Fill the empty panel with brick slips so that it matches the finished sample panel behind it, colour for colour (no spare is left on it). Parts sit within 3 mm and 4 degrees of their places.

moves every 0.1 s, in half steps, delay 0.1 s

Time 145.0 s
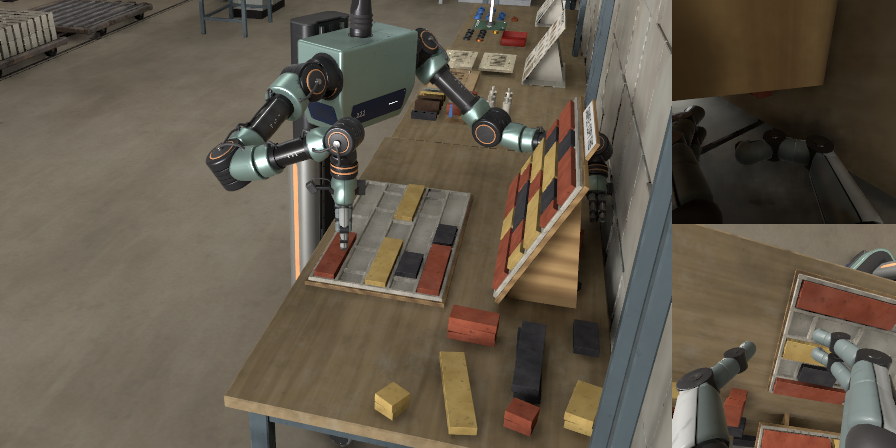C528 R509695594501600501498499600062t500460645i512539646m488539647e443667628 L681731668488575435524566571047t500474600i512411637m488408635e621689752

L507478549499500502500t500499502i500494497m500495497
L507484558501498503500t500499502i500494497m500495497
L508488556i500494496m500495497
L506488548501500503500t500500502i500494496m500496497
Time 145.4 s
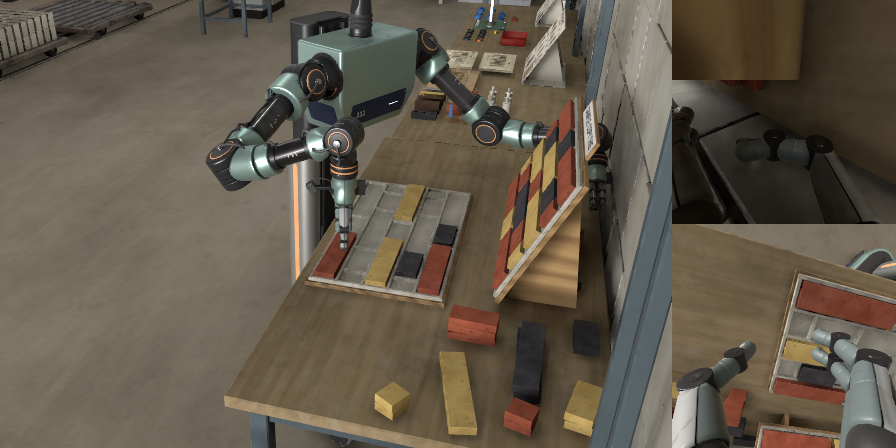C528 R509695594501600501498499600062t500460645i512539646m488539647e443667628 L682727676488575435523566571052t500473603i512404633m488403632e622691759

L501490536500500504500t500500502i500495496m500496497
L500494526i500496497
L501496514
hold
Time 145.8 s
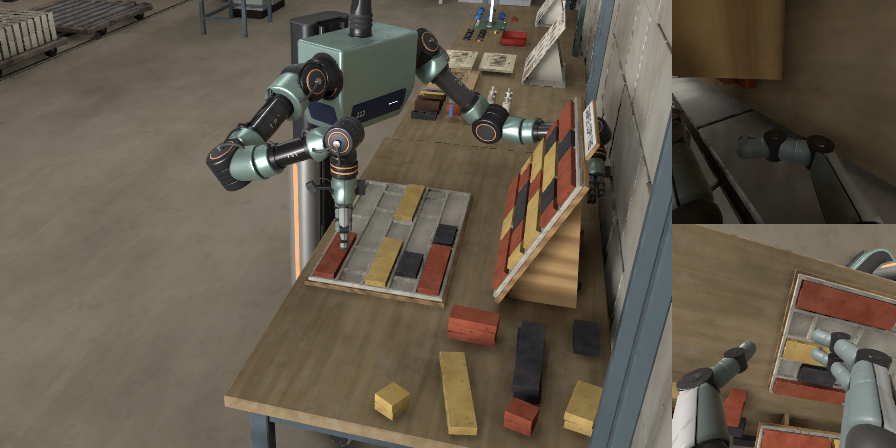C528 R509695594501600501498499600062t500460645i512539646m488539647e443667628 L683726684486575435521566572058t500472605i512397628m488397628e623691765

L499498502
hold
hold
L501500503502502497500
L503504502504504493500
